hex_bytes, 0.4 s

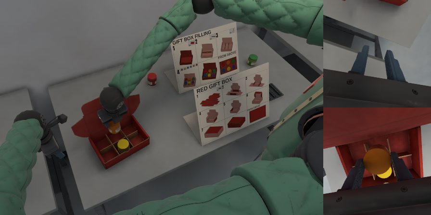R -180 917 614, -11 98 17, 82 0 57, 52. L -355 860 439, 11 99 8, 57 0 -82, 32. Base. Camera 1076, 3 80 61, 100 -4 0

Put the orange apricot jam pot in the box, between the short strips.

7AF7EA98C80E8167FC9F58078007FC800800800B49800800800
